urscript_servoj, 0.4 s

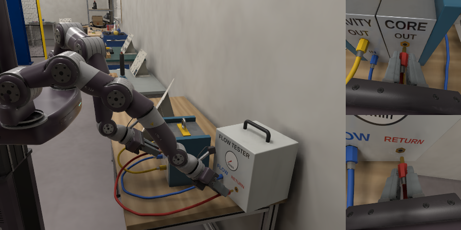R joints 0 69 35 41 -7 -14 152, 703 -188 69, 74 2 -67, 39 -82 41, 17. L joints -49 41 49 81 71 -52 160, 461 -16 134, 79 23 -57, 18 -97 -15, 17. Torso joints 858. Base. Camera 495 -993 674, 3 93 -37, 100 -2 2
servoj([0.0078, 1.2129, 0.6125, 0.7158, -0.1185, -0.2438, 2.6492]) # right
rq_move(208) # right
servoj([-0.8536, 0.7207, 0.8609, 1.4081, 1.2396, -0.9109, 2.7849]) # left
rq_move(208) # left
set_torso([0.858])
set_base([0.000, 0.000, 0.0000])

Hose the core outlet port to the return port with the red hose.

servoj([-0.0093, 1.2919, 0.5410, 0.6456, -0.0886, -0.1812, 2.6326]) # right
rq_move(255) # right
servoj([-0.8138, 0.7411, 0.8466, 1.3777, 1.2144, -0.8957, 2.7601]) # left
rq_move(254) # left
set_base([0.000, 0.000, 0.0001])
